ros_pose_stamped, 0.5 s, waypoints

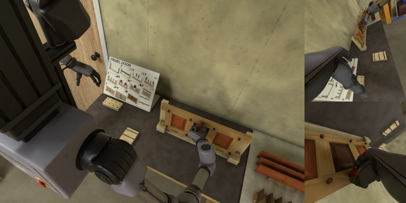R 562 -400 232, 100 0 -1, -1 73 -68, 21, tips 14 29 124, 22 64 125, 5 65 125, -12 41 59, -27 38 54. L 440 260 374, 0 1 -100, -50 87 1, 96, tips 15 12 123, 26 -105 124, 5 -106 125, -16 -106 122, -40 -102 103. Base. Camera -133 -411 1141, 60 28 -74, 45 -89 2
right_pose: {position: {x: 0.5616, y: -0.4003, z: 0.2318}, orientation: {x: -0.262, y: 0.662, z: -0.259, w: 0.653}}
right_gripper: {position: 0.0208}
right_thumb: {thumb_x: 0.0144, thumb_y: 0.0287, thumb_z: 0.1239}
right_index: {index_x: 0.0219, index_y: 0.0636, index_z: 0.1253}
right_middle: {middle_x: 0.0050, middle_y: 0.0653, middle_z: 0.1253}
right_ring: {ring_x: -0.0115, ring_y: 0.0405, ring_z: 0.0587}
right_little: {little_x: -0.0272, little_y: 0.0380, little_z: 0.0541}
left_pose: {position: {x: 0.4399, y: 0.2599, z: 0.3735}, orientation: {x: 0.259, y: -0.966, z: -0.003, w: 0.001}}
left_gripper: {position: 0.0960}
left_thumb: {thumb_x: 0.0150, thumb_y: 0.0120, thumb_z: 0.1231}
left_index: {index_x: 0.0259, index_y: -0.1054, index_z: 0.1244}
left_middle: {middle_x: 0.0050, middle_y: -0.1062, middle_z: 0.1253}
left_ring: {ring_x: -0.0161, ring_y: -0.1063, ring_z: 0.1217}
left_little: {little_x: -0.0397, little_y: -0.1020, little_z: 0.1032}
base: {forward: 0.0000, left: 0.0000, turn_left: 0.000}

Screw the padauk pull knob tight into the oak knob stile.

right_pose: {position: {x: 0.5621, y: -0.3978, z: 0.2317}, orientation: {x: 0.099, y: 0.704, z: 0.094, w: 0.697}}
right_gripper: {position: 0.0061}
right_thumb: {thumb_x: 0.0186, thumb_y: 0.0622, thumb_z: 0.1095}
right_index: {index_x: 0.0209, index_y: 0.0461, index_z: 0.1186}
right_middle: {middle_x: 0.0050, middle_y: 0.0468, middle_z: 0.1172}
right_ring: {ring_x: -0.0116, ring_y: 0.0424, ring_z: 0.0560}
right_little: {little_x: -0.0275, little_y: 0.0399, little_z: 0.0506}
left_pose: {position: {x: 0.4399, y: 0.2600, z: 0.3735}, orientation: {x: 0.259, y: -0.966, z: -0.004, w: 0.001}}
